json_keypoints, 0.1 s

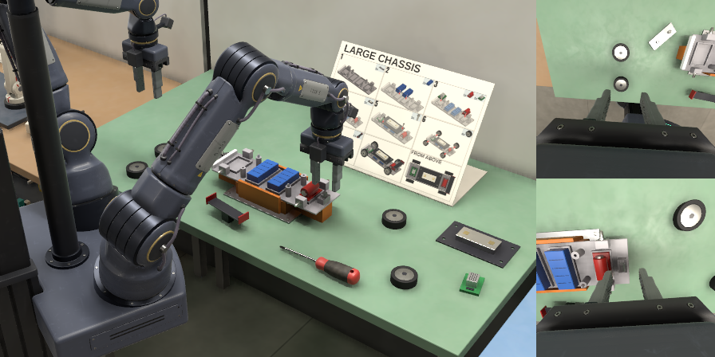R 548 -90 103, 2 0 -100, 39 -92 1, 43. L 309 330 217, 0 0 -100, 37 -93 0, 48. Base. Camera -327 -1349 1101, 42 73 -54, 86 -50 -1
{"right": {"points": [546.2, -90.2, 222.9, 535.6, -61.4, 102.7, 560.4, -119.2, 103.1]}, "left": {"points": [309.6, 330.7, 337.5, 321.8, 298.5, 217.6, 296.7, 362.0, 217.4]}, "base": [0.0, 0.0, 0.000]}

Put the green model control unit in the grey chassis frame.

{"right": {"points": [563.0, -151.8, 224.0, 555.3, -120.9, 104.1, 582.0, -177.8, 104.2]}, "left": {"points": [310.1, 329.8, 337.6, 322.2, 297.8, 217.7, 297.2, 361.3, 217.6]}, "base": [0.0, -0.1, 0.000]}
